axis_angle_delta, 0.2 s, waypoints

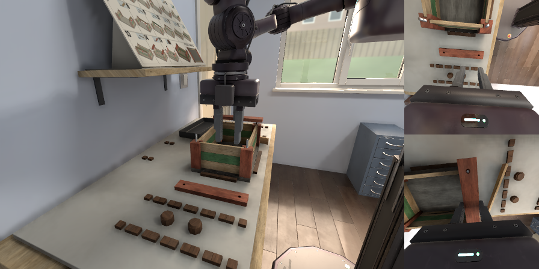R 452 10 136, 0 0 -100, 9 -100 0, 33. L 377 334 176, 0 0 -100, -100 -8 0, 30. Camera 251 702 323, 43 -83 -34, -89 -45 -3

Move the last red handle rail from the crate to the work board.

right position: 0.0 0.1 0.9; rotation: -0.96 -0.22 0.20 0.1; gripper: 0.0
left position: 0.0 0.0 0.0
